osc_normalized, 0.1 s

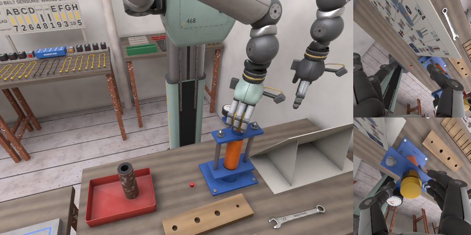R 478 7 312, -3 -5 -100, 69 -72 2, 71, tips 0 -46 145, 23 41 146, 0 42 146, -23 41 147. L 448 244 329, 0 0 -100, 71 -70 -1, 65, tips 0 42 145, 23 -103 129, 0 -40 147, -23 -103 129. Base. Camera 922 -317 734, -76 19 -62, 26 97 -3

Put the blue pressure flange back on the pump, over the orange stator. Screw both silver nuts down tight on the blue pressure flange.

[0.001, -0.039, 0.086, 0.000, -0.002, -0.175, -0.06, 0.000, 0.010, 0.000, 0.000, 0.000, 0.000, 0.000, 0.000, 0.000, 0.000, 0.000, 0.000, 0.000, 0.000, 0.000, 0.000, 0.000, 0.000, -0.02, 0.000, 0.000, 0.000, 0.000, 0.000, 0.000, 0.000, 0.000, 0.000, 0.000, 0.000, 0.000, 0.000, 0.000, 0.000]
